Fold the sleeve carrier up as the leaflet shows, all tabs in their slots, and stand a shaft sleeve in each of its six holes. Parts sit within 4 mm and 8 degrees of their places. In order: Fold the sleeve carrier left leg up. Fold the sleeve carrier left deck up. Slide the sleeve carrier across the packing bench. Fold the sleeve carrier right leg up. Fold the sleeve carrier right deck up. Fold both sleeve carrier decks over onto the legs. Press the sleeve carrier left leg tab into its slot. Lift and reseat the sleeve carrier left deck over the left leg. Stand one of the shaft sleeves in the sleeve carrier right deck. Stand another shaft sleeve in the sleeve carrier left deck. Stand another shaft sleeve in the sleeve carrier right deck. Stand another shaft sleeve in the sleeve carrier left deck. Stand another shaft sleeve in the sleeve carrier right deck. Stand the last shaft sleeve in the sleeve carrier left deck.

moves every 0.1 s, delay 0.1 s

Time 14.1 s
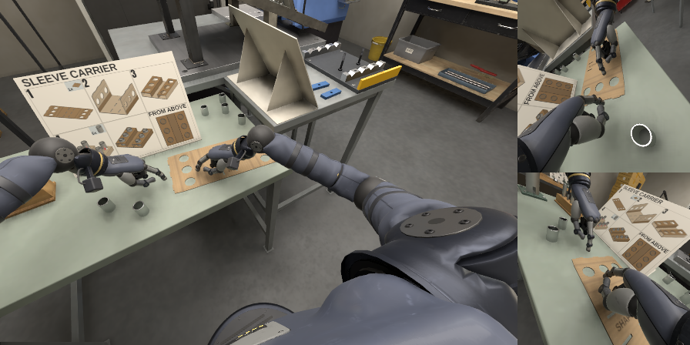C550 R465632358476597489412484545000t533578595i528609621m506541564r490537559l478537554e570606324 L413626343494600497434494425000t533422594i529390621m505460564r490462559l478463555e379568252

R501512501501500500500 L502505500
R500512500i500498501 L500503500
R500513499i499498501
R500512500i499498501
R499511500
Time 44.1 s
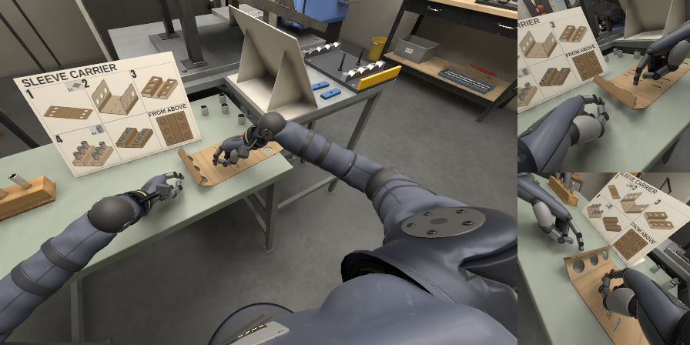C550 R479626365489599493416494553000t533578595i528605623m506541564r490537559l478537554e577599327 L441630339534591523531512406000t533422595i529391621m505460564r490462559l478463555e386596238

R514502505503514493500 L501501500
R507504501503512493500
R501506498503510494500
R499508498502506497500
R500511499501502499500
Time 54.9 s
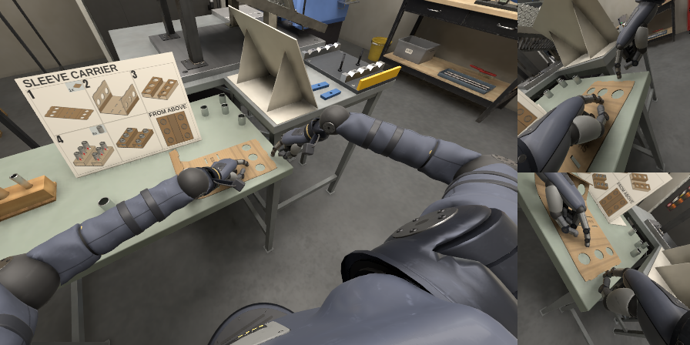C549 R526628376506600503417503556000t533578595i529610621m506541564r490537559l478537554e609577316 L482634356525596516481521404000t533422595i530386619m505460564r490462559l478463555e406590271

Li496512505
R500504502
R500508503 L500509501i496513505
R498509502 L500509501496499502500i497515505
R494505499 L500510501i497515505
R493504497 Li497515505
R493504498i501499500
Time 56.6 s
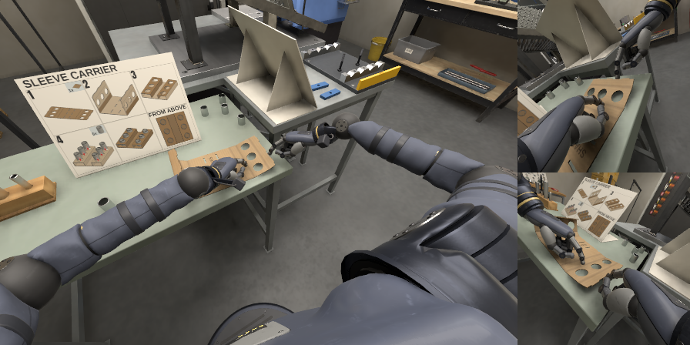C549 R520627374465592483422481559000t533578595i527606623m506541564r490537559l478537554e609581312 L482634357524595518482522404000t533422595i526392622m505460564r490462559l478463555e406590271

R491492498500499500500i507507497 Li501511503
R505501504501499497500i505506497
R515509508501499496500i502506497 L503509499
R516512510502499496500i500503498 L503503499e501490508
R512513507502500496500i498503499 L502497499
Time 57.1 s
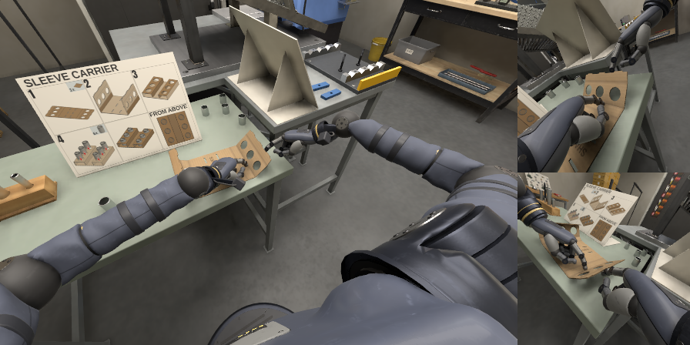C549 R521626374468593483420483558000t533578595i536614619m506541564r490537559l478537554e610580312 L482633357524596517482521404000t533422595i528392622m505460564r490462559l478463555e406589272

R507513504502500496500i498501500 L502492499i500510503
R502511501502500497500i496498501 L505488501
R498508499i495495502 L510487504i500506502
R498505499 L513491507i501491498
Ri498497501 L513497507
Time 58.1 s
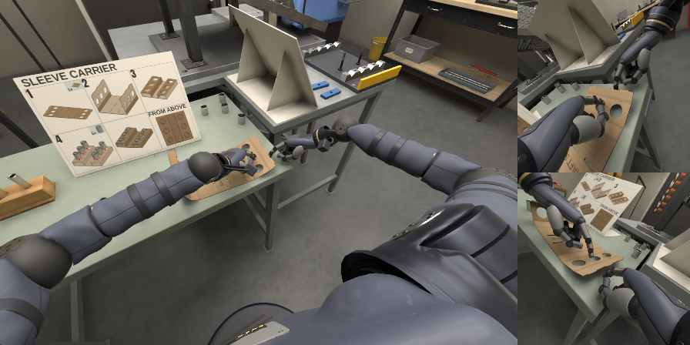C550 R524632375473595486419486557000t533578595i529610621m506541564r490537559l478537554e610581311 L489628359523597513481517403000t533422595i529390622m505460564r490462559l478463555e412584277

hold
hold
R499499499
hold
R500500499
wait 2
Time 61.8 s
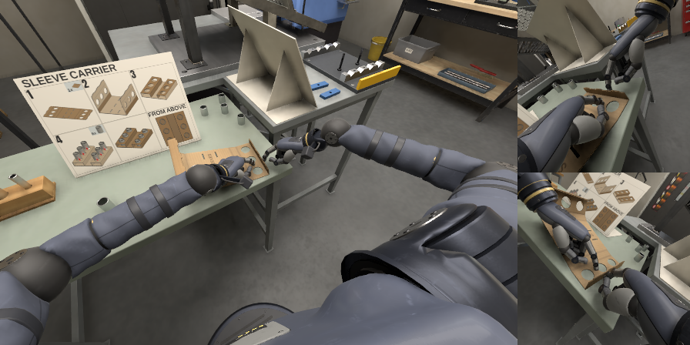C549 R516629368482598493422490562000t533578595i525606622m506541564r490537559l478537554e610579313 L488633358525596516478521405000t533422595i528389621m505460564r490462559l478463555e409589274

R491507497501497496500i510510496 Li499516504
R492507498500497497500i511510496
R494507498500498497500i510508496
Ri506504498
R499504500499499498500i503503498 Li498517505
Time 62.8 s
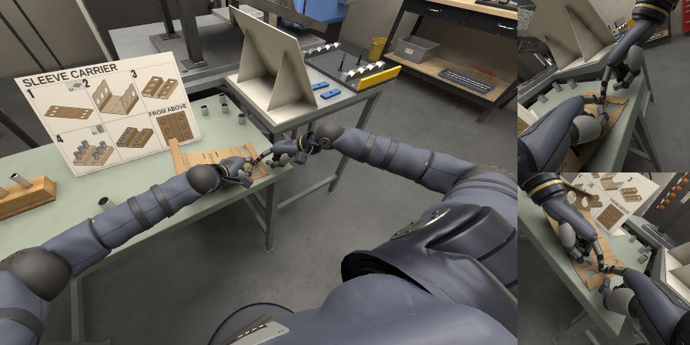C549 R515631367486599495421492561000t533578595i535618617m506541564r490537559l478537554e609581314 L488634358525596515478521405000t533422595i529389621m505460564r490462559l478463555e410589274

Ri498497502 L498495498i498518505
R499502499i499495502 L497492497
Ri498494503 L492492495i499513502
Ri497493503 L485493494
Ri497492504 L484497493i501495499
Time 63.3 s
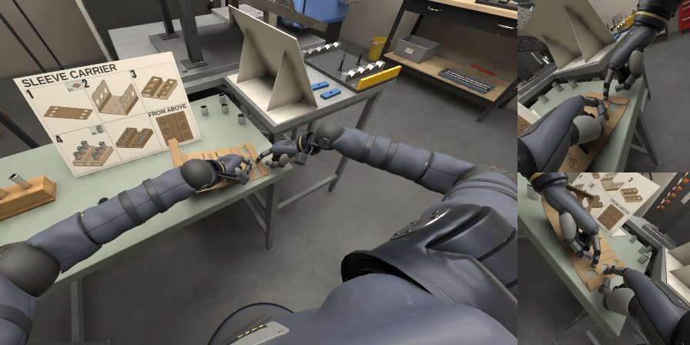C550 R514631366486599495421492561000t533578595i533617618m506541564r490537559l478537554e609581313 L484630355524596511476517404000t533422595i527409626m505460564r490462559l478463555e406585273

R500503499i496491504 L486503494i501487498
R502502500499500500500i496490504 L492508496i501486497
R504500501498500501500i496488504 L497513498i501489497
R507498502498500502500i497488504 L499515500i501492497
R510497504498500502500i498489503 L499516501i500494498
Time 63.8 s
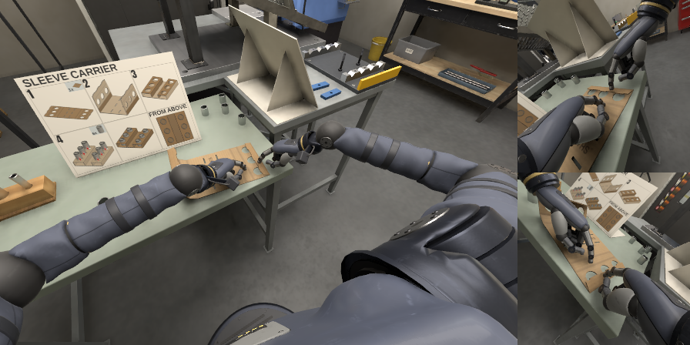C549 R515629367483598494421490561000t533578595i528608622m506541564r490537559l478537554e610579313 L481633353524596512476518405000t533422595i529391622m505460564r490462559l478463555e403587270

R511500505498500501500 L499516500
R511504506498500501500i500496501
R509508506498500502500i501500501 Li498502501
R505510505498500503500i501505499
R500510502498500504500i502507498 Li497504502
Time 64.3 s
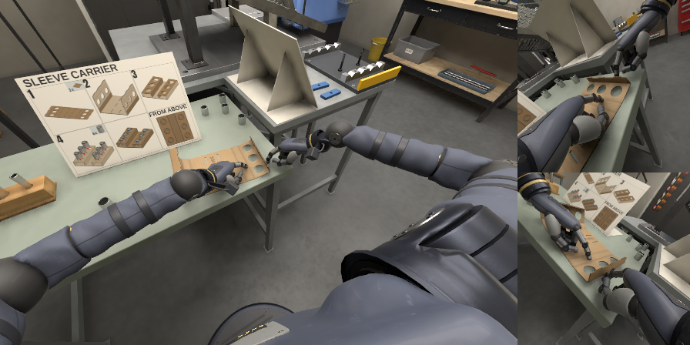C549 R520631369479597490422489561000t533578595i527603624m506541564r490537559l478537554e612577312 L481635353525596514476520405000t533422595i531382618m505460564r490462559l478463555e403588269

R495508499498500506500i501506498 Li496505503
R494507498497500506500i501504499 Li496507503
R495506499496500507500i501503499 Li496508504
R495503499496499507500i501503499e499505498 Li496510504
R495500499496499507500e499503499 Li496511505
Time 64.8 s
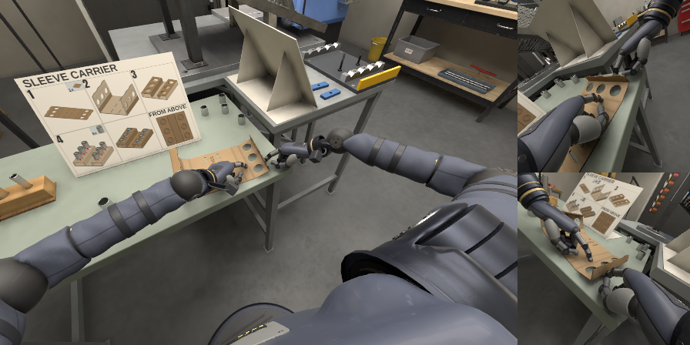C549 R517634368467593485424482562000t533578595i528609621m506541564r490537559l478537554e611580310 L480635354525596514476520405000t533422595i530383618m505460564r490462559l478463555e403588269

R494496499i502502499e500501500 L499508500496500502500i496511505
R494492498499500501500i502502499 L499509500i495512505
R493489498 Li495513505
R492488498500500499500 Li495515505
R491487497501500497500i502502500
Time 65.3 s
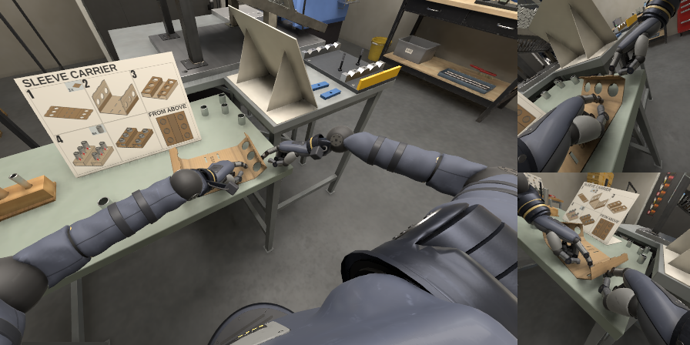C549 R514629366464592483424481563000t533578595i528610621m506541564r490537559l478537554e612579311 L481634354525596514475520405000t533422595i529385619m505460564r490462559l478463555e403588269

R490487497502499496500 Li496516506
R489489496502499496500i503501499
R488491495502500496500i503501499 Li496516506
R489493496502500497500 Li496518506
R491496497502499498500 Li496519506
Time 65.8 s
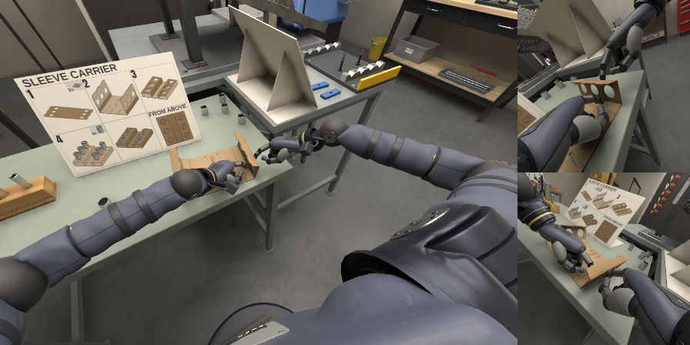C549 R509623364471595487423485562000t533578595i528609622m506541564r490537559l478537554e610578314 L481634354526596514476521405000t533422595i529386620m505460564r490462559l478463555e403588269

R493498498501499499500i503503499 Li496520506
Ri504503499 Li496521506
Li495522506
hold
Ri503504498 Li495523506
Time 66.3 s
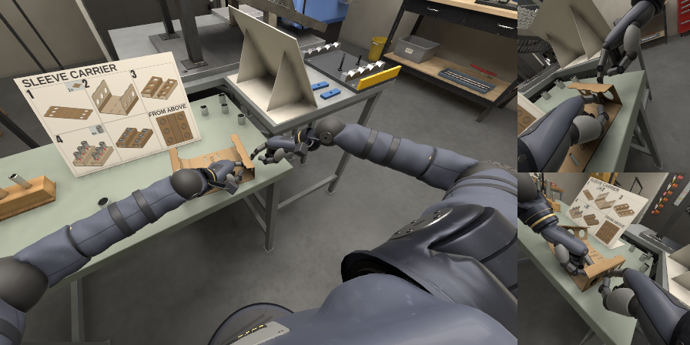C549 R507623363472595487423486562000t533578595i529609622m506541564r490537559l478537554e609579314 L481634354526596514476521405000t533422595i529387620m505460564r490462559l478463555e403588269

hold
R505501504499501501500 Li496524506
R514504508498503503500
R519508510498503504500 L498507498i495524506
R520512509498502504500i500502499 L498501498i495525506
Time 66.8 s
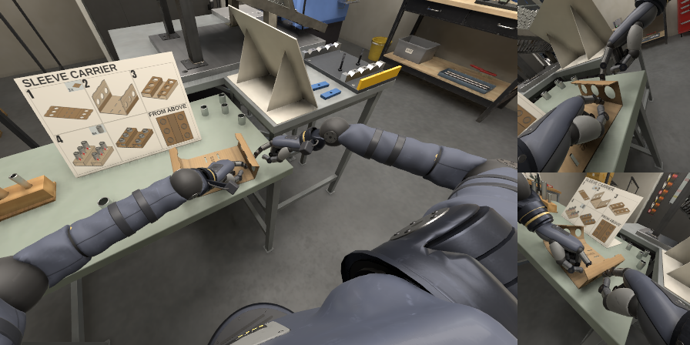C549 R513625365468594486425484565000t533578595i531612620m506541564r490537559l478537554e612576312 L481633354526596514476520405000t533422595i529390621m505460564r490462559l478463555e403588269

R515512507498501504500i499500499 L497496499496501502500
R508512504498501504500i498498501 L495493501497502502500e497485506
R501510501498502503500i498498501 L495492500495498503500i497517503
R497507498i499498501 L496490497494492504500i499509501
R496504497499501500500 L493490492494488505500i500503500
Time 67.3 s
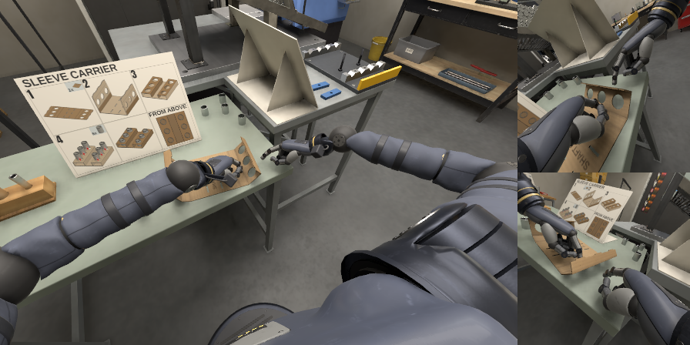C550 R516630367462591484428482567000t533578595i529611621m506541564r490537559l478537554e613576310 L479629353521597509479514403000t533422595i524413627m505460564r490462559l478463555e403583271

R496502497 L486490488494486506500t500500499i503487498
R497501498 L481493486495485506500i503485497
L479496486495485506500i503485497
L482499487495485506500i502489497
L486501490496486506500i501491497e501496503
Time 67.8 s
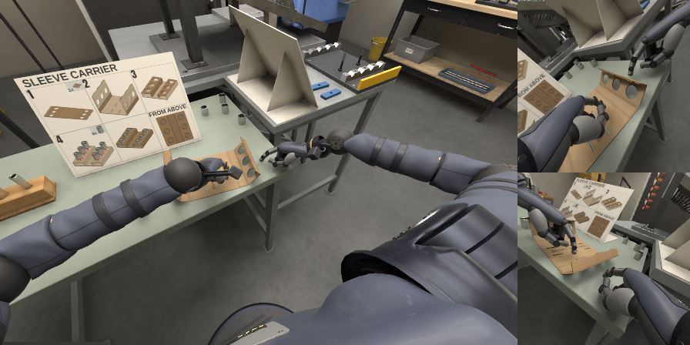C550 R515631366462591484429483568000t533578595i529610621m506541564r490537559l478537554e613577310 L469626346509600504506503400000t533422594i528396623m505460564r490462559l478463555e401581271

L493503493496488506500e506496507
L499505496497489506500e513499511
L502508498498492505500
L502510500
R499500500 L500511500
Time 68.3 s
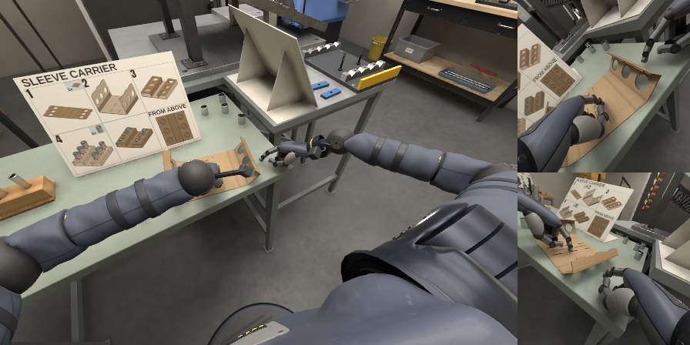C550 R515630366462591484429483568000t533578595i529610621m506541564r490537559l478537554e612577310 L467629343500600500523500403000t533422594i528390621m505460564r490462559l478463555e404581274

L500511499
L499511499
L499510500497500500500i501502501
hold
hold
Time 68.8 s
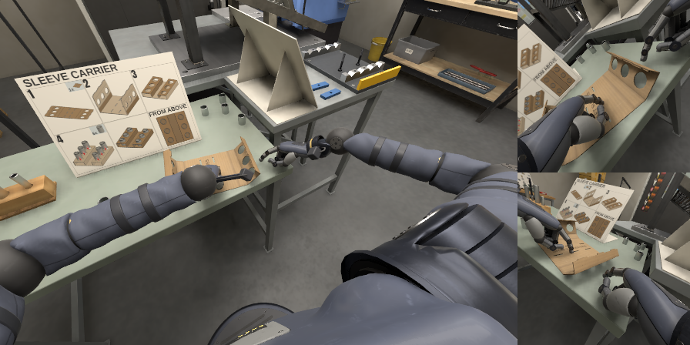C549 R515630366462591484429483568000t533578595i529610621m506541564r490537559l478537554e612577311 L467630344500600503523503403000t533422594i529388620m505460564r490462559l478463555e404582274

Li501503502
hold
Li500505503
R500501502 Li500506503
Li499508503
Li499509503
hold
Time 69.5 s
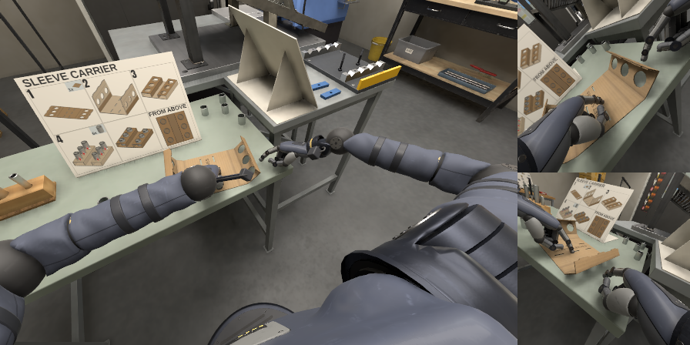C549 R515630366462591484429483568000t533578595i529610621m506541564r490537559l478537554e612577311 L467630344500600503523503403000t533422594i529387620m505460564r490462559l478463555e404582274

Li499509503
R497501499500501499500 L499509499496500499500
R490501489500504499500 L498510498498500493500i499510503
R483501482500506500500 L497511497500500488500i499510504
R479500484 L497512497501500485500i499511504
R479500490 L498511498501501486500
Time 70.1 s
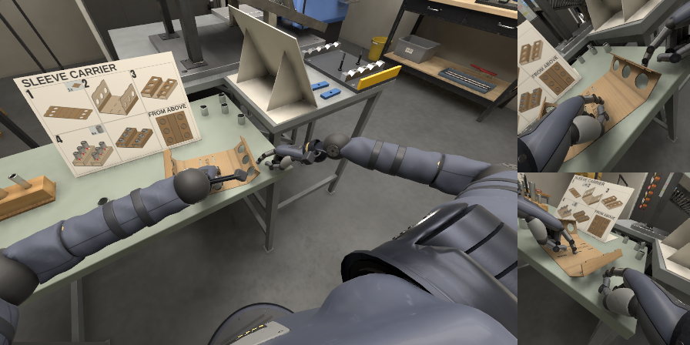C549 R511631362462591486432483571000t533578595i529610621m506541564r490537559l478537554e612577310 L467631344510599507523505403000t533422594i530387620m505460564r490462559l478463555e401585270

R481500494 L499510499499501492500i498512504
R483499495 Li498513504
R486495496 L501508498496500499500i497513504
R488492497
R488491496i502501500 Li497513504
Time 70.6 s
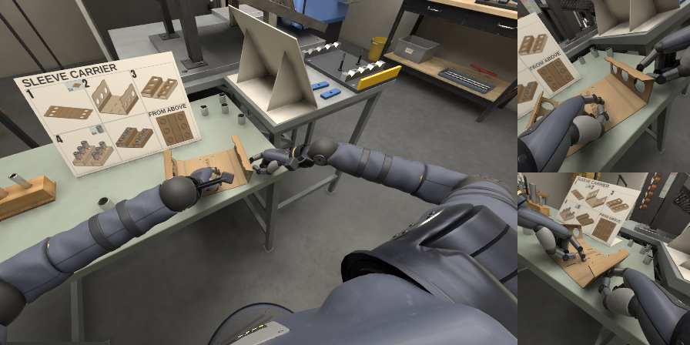C550 R501629358462591486433483572000t533578595i526608622m506541564r490537559l478537554e607587311 L467631344523597512524507403000t533422594i530388620m505460564r490462559l478463555e398589264

R486491495 Li498514505
R485493495i504505499
R485496495 L500509498
R487500496500499500500i505506498 Li499514504
R491501498i505504498
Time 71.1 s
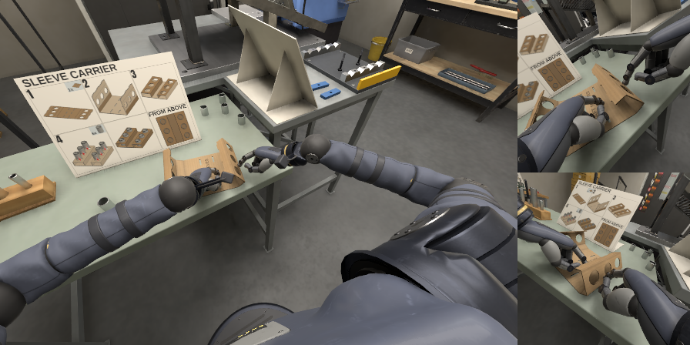C549 R495625355462591487433483572000t533578595i526608623m506541564r490537559l478537554e602592313 L467631345522597512524507403000t533422594i528389621m505460564r490462559l478463555e398589264

R504501502i506504498
R517499506
R526499509 Li498514504
R527499510 L502508497
R521501509 L502502498e500493504
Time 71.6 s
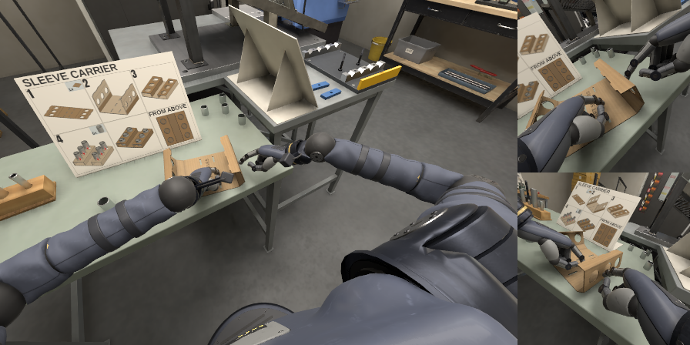C549 R502625358462591487433482572000t533578595i532612621m506541564r490537559l478537554e609582311 L467631345523597513524507403000t533422594i529390621m505460564r490462559l478463555e398589264

R514503506i498498501 L502493498
R507503503i497498501 L499481497497503499500
Ri497498501 L496469497499505499500i499509502
L492458497501505499500i501493498
Ri499499500 L488455495502506498500i502487496e482476495
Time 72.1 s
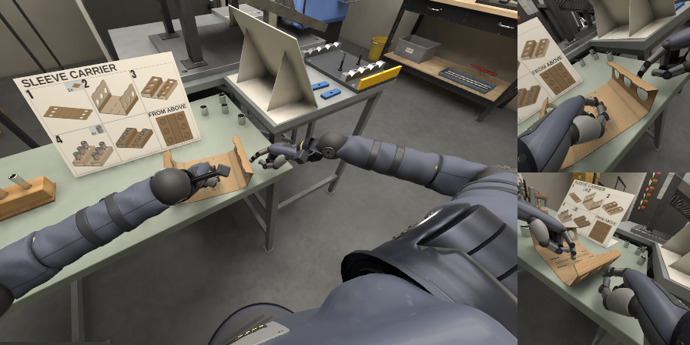C550 R507626359462591486433483572000t533578595i530611621m506541564r490537559l478537554e612579310 L466621343524597509520505402000t533422594i527405626m505460564r490462559l478463555e394582264

L475464491503507497500e473479481
L461477487503507497500i501493498e467486466
L451491484503507497500e466491455
L447499483503508497500e469492450
L447502482503507497500e473492448
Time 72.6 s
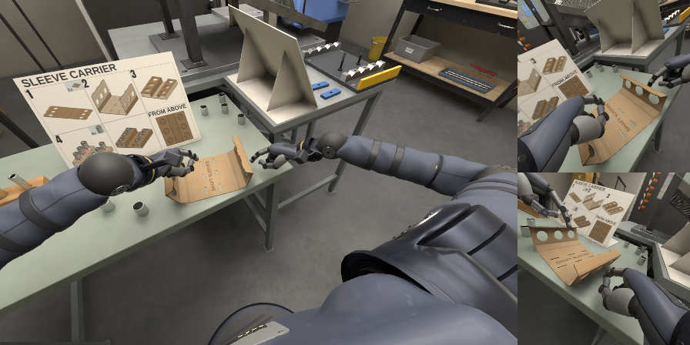C550 R507626360462591486433483572000t533578595i529610621m506541564r490537559l478537554e612579310 L447607336530595512507510401000t533422594i529390622m505460564r490462559l478463555e378574245

L449504483503507498500e479491452
R500500500 L450508484503507498500e484492455
L456515487503507497500e490497462
L476527493502504497500e497506478
L497537499501501497500e503514495
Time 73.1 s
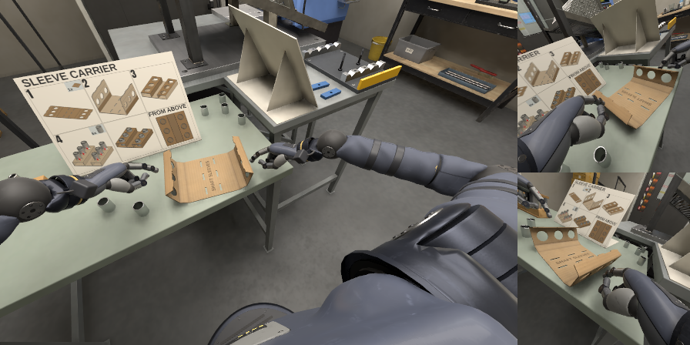C550 R507625360462591486433483572000t533578595i529610621m506541564r490537559l478537554e612579311 L422612328536592513495516401000t533422594i529390622m505460564r490462559l478463555e371572224

L507536503
L508527503501500499500
L504514501
L501504499500500500500
hold
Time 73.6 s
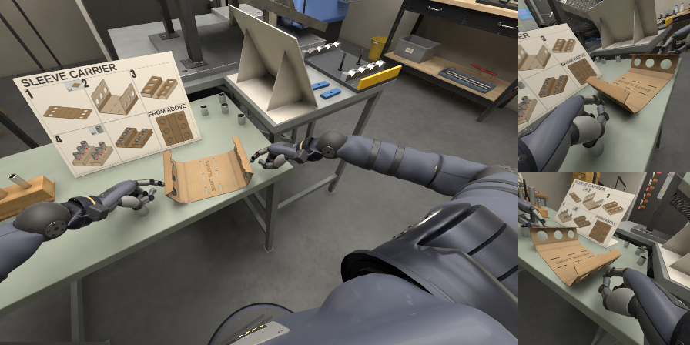C550 R507625359462591486433483572000t533578595i529610621m506541564r490537559l478537554e612579310 L424626329538591514495517402000t533422594i529390622m505460564r490462559l478463555e372577225

hold
hold
hold
R500500498
hold
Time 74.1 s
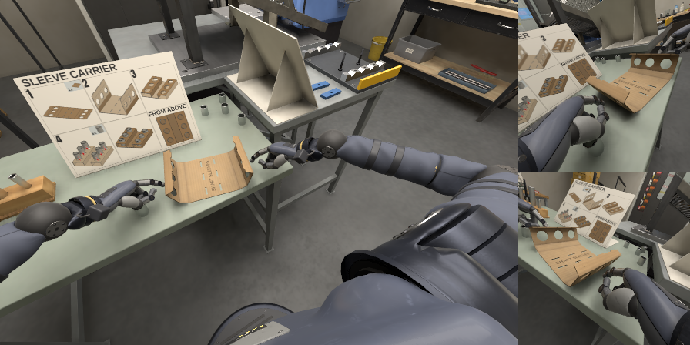C550 R507625359462591486433483572000t533578595i529610621m506541564r490537559l478537554e612579310 L424626329538591514495517402000t533422594i529390622m505460564r490462559l478463555e372577225

hold
R499500498 L501499500
R495498490500501500500 L506497500500501500500
R490495482500502500500 L512494499500503500500
R486493485500502500500 L516491501
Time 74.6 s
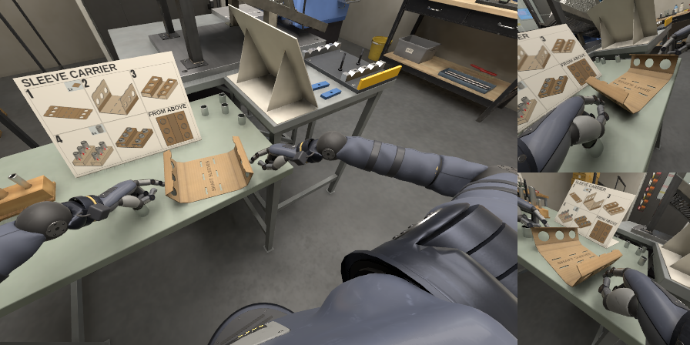C550 R505625356462591487433483573000t533578595i529610621m506541564r490537559l478537554e612580309 L426625329538591513494517402000t533422594i529390622m505460564r490462559l478463555e373577226

R483493491 L517491504
R483495495 L517494506
R484497495 L517498505
R485500495 L516501504
R487502495 L515502504i501499499
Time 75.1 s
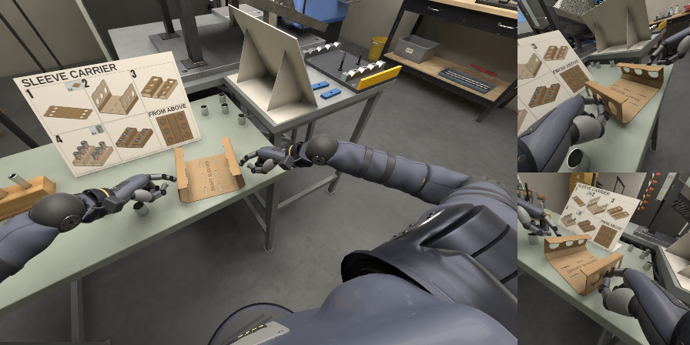C550 R497622352462591487435483574000t533578595i528609621m506541564r490537559l478537554e606589311 L435622331539591513493517402000t533422594i528390622m505460564r490462559l478463555e375579231

R488504496i502501500 L513504504
R489505496 L511506504
R492506497 L508507503
R494507498 L507506502i501500500
R495507499 L505506501
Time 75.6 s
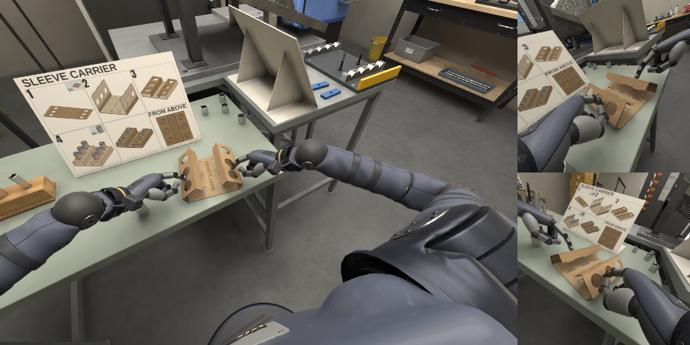C550 R491624350461591487435482574000t533578595i529611621m506541564r490537559l478537554e601595311 L441624333539591513493517402000t533422594i529389621m505460564r490462559l478463555e377583235

R496506499 L504506501i501501501
R498505499 Li501502501
Li500503501
hold
Li499504502
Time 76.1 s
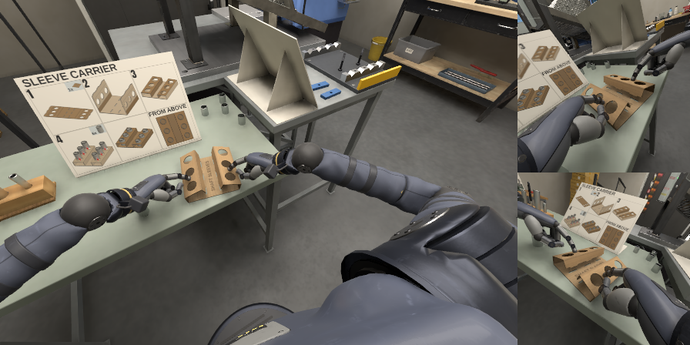C550 R490625349461591488435482574000t533578595i530612621m506541564r490537559l478537554e600596311 L442625333539591514493518402000t533422594i530388620m505460564r490462559l478463555e377583235

Ri500498501
R499504501 L500504501
R498505501i499497501 L501505502i499505502
R499507501 L501508501i499504501
R500508501 L500509500
R500509500i498497501 L499510500i498504501
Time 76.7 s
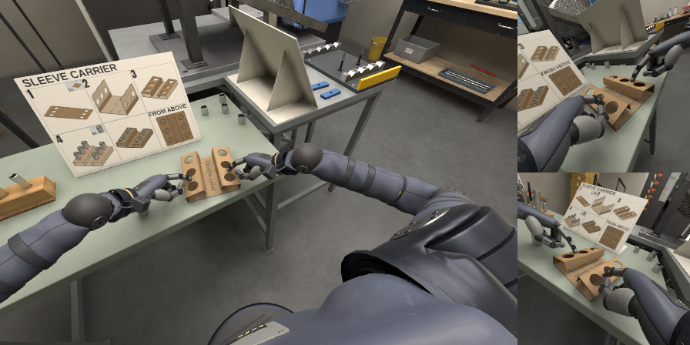C549 R489627350461591488435482573000t533578595i530611621m506541564r490537559l478537554e600597311 L443626334539591514493518402000t533422594i530389621m505460564r490462559l478463555e378584236

R500509500 L499509500i497505502
R500508500i497496501 L499508500i497506502
R499508500 L500507501
R497507500 Li496507503
R496507500i497495502 L501507501
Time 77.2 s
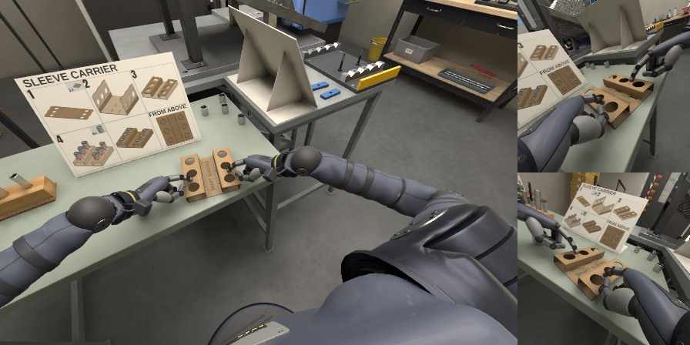C549 R489628350460591489435480573000t533578595i529612620m506541564r490537559l478537554e599598310 L443628334539591515493520402000t533422594i530388620m505460564r490462559l478463555e378585236

R496508500 L502507501i496507503
R497508500i498495502 L501507502i497508503
Li497509503
Ri498494503
Li497509503
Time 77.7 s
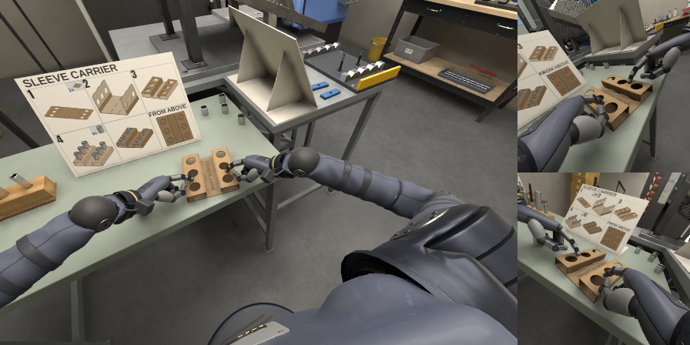C549 R487628349459591489435480573000t533578595i529612620m506541564r490537559l478537554e598599311 L444627335539591516493520402000t533422594i529389621m505460564r490462559l478463555e378586237

L499508500
Ri497492503 Li497509504
hold
Li497510504
Ri497491503 Li497508503
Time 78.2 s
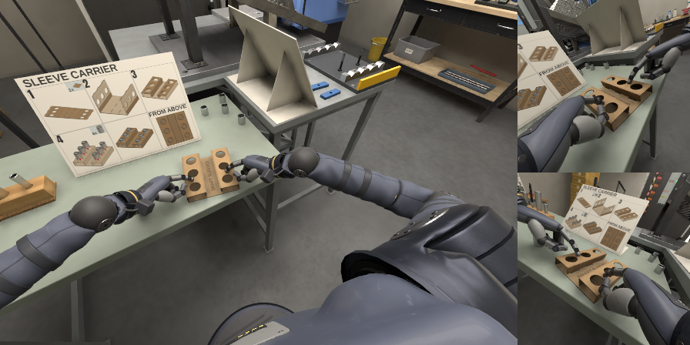C549 R487627349459591489435480573000t533578595i529612621m506541564r490537559l478537554e598599311 L444627335539591516493520402000t533422594i529389621m505460564r490462559l478463555e378586237

R500507501 L499507501
R500504501 L499504501
R499503500 L499503501
R499503500i497491503 L500502501
R500503500 Li497507502
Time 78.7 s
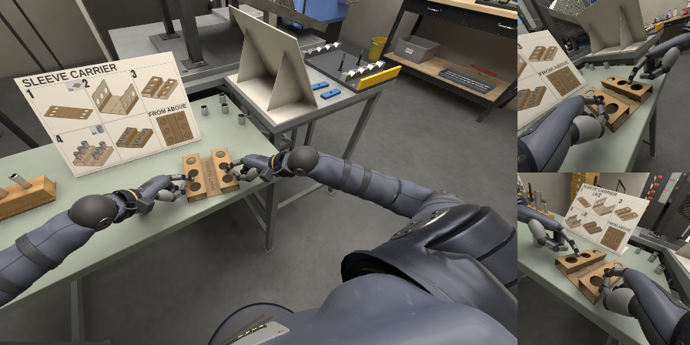C549 R487627349460591488435481573000t533578595i528610621m506541564r490537559l478537554e598599311 L444627335539591515493519402000t533422594i528391622m505460564r490462559l478463555e379585237

R500503500i498492503 L499503500i497507502
R500503500 L499503500
R500503499 L500502500i498507501
R500503499i499494502
hold
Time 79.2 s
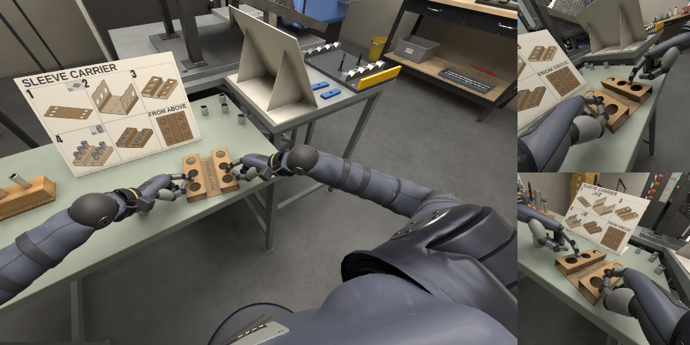C550 R487626349460591488435481573000t533578595i527608622m506541564r490537559l478537554e597599311 L444626335539591514493518402000t533422594i527392622m505460564r490462559l478463555e379585237

R500503499i500495502 L499502500i499507502
R500502499 Li500505502
Ri500496501 L500501499
R500502499i500495501 L500501499
R500502499
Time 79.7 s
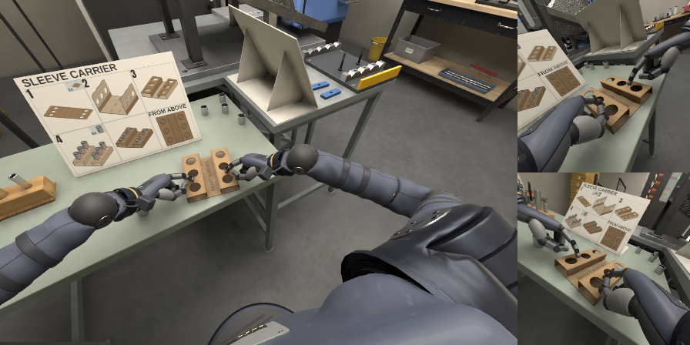C550 R487626349461591488435482574000t533578595i528607622m506541564r490537559l478537554e597599311 L445626334539591514493518402000t533422594i528393622m505460564r490462559l478463555e379585237

R500501500i500498501 L499501500i500504501
Li500503501e499496502
R500502499i501499500
R500503499 L500503500i500502501
R500506500 L500506500i500501500
